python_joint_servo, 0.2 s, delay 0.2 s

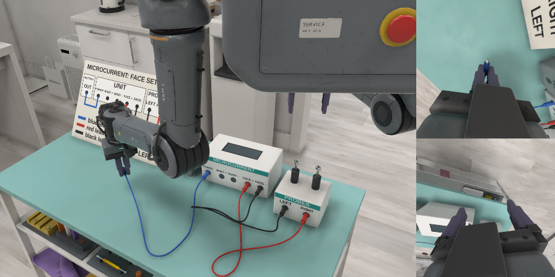R joints 17 -6 -23 81 8 -99 16, 501 -65 974, 0 0 -100, 0 -100 0, 94. L joints -4 -2 45 87 -14 -78 -3, 315 503 847, 7 5 -100, 46 -89 -1, 11. Torso joints 627. Base. Camera -560 128 1549, 83 10 -55, 10 -99 -4
right.servo_j([0.297, -0.104, -0.398, 1.414, 0.141, -1.729, 0.271])
right.gripper.move(0.094)
left.servo_j([-0.076, -0.029, 0.777, 1.525, -0.247, -1.359, -0.055])
left.gripper.move(0.011)
torso.move(0.627)
base.move(0.000, 0.000, 0.000)

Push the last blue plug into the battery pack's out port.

left.servo_j([-0.077, -0.061, 0.820, 1.597, -0.424, -1.416, -0.215])
left.gripper.move(0.000)
